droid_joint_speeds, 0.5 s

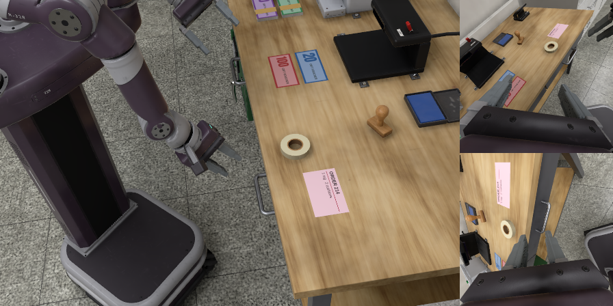R joints -30 44 47 79 150 26 85, 444 94 889, 36 46 -81, -28 -78 -56, 36. L joints 90 28 49 131 -68 -58 119, 237 343 1002, 79 4 -62, -25 -89 -38, 94. Torso joints 830. Camera 964 -440 1771, -46 48 -75, 79 61 -9

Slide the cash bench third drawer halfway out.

[-0.04, 0.82, -0.48, -0.42, -0.33, -0.17, 1.01, 0.61, 0.00, -0.02, 0.00, 0.01, -0.01, 0.00, 0.01, 0.00, -0.003]
